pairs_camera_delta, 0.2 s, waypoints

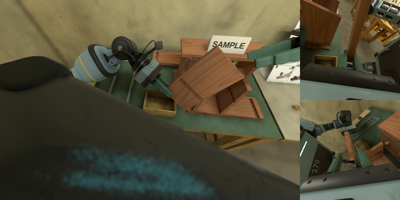R 252 -98 275, -84 16 53, 37 -55 75, 50. L 70 -30 417, 73 67 14, -37 56 -74, 16. Base. Head 28 58. Camera 536, 0 -53 -85

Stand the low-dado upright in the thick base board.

R: position x=-14 y=+2 z=+8 rotation rx=+0.5 ry=+0.7 rz=+0.2 | L: position x=+0 y=+0 z=+0 rotation rx=+0.0 ry=+0.4 rz=-0.3 grip=-15 | base forward=+0 left=+0 turn_left=+0.0 | head pan=+0.2 tilt=-0.1
